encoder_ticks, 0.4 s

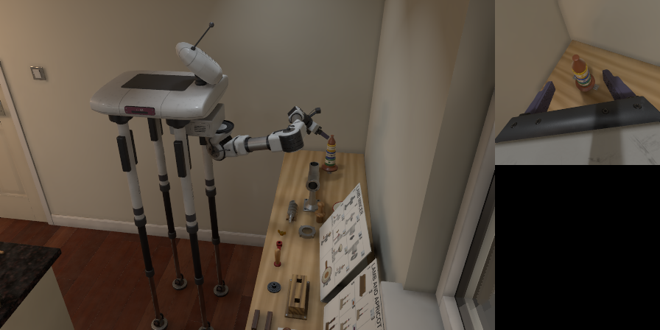R joints 20 107 -90 120 -122 60 76, 676 388 239, 56 50 -66, 65 -76 -3, 91. Torso joints 663. Base. Camera 760 -1635 1235, -20 84 -51, 98 22 -3
2273,3265,1028,3415,661,2735,2913,91,663,0,0,2048

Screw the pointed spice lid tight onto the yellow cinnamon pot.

2287,3258,1032,3444,628,2740,2910,88,662,0,0,2048
